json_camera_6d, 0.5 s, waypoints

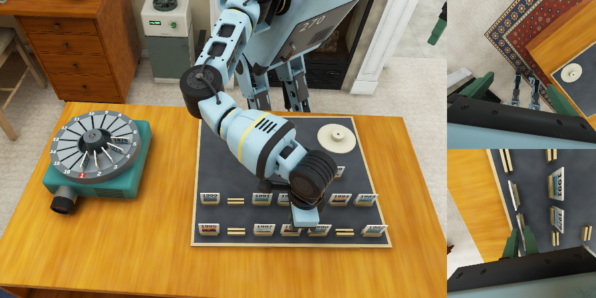R 168 173 801, 0 61 80, -1 -80 61, 13. L 605 -316 910, 0 60 80, -83 44 -34, 110. Base. Camera 818, 0 -60 -80
{"right": {"position": [0.168, 0.173, 0.801], "rotation": [-1.000, 0.004, -0.009, -0.009, -0.796, 0.605], "gripper": 0.013}, "left": {"position": [0.605, -0.316, 0.910], "rotation": [0.558, 0.661, -0.501, -0.830, 0.444, -0.338], "gripper": 0.110}, "base": [0.000, 0.000, 0.000]}

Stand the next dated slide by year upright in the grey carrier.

{"right": {"position": [0.169, 0.184, 0.815], "rotation": [-1.000, 0.002, 0.002, 0.000, -0.798, 0.603], "gripper": 0.010}, "left": {"position": [0.605, -0.316, 0.910], "rotation": [0.558, 0.661, -0.501, -0.830, 0.444, -0.338], "gripper": 0.110}, "base": [0.000, -0.001, 0.000]}
